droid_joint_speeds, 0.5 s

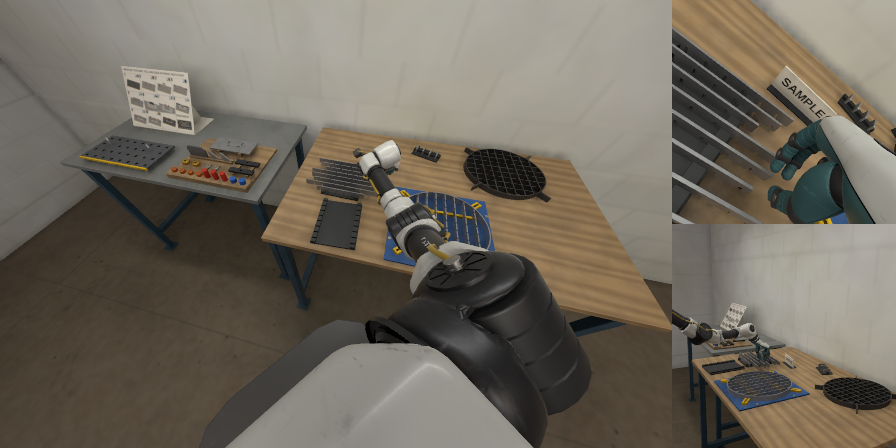R joints 33 35 48 7 -56 38, 508 -637 71, 1 1 -100, 59 -81 0, 12, tips 14 33 124, 24 60 125, 7 61 126, -10 40 66, -22 39 59. Torso joints 453. Base. Head -38 52. Camera 49 -53 698, 48 -38 -79, -62 -79 0

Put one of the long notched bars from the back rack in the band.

[-0.01, 0.00, 0.02, 0.01, -0.01, 0.00, 0.87, 0.000, 0.000, 0.000, 0.000, 0.000, 0.000, 0.000, 0.000, 0.000, 0.000, 0.000, 0.000, 0.000, 0.000, 0.000, 0.000, 0.199, -0.011, 0.000, 0.00, 0.00]
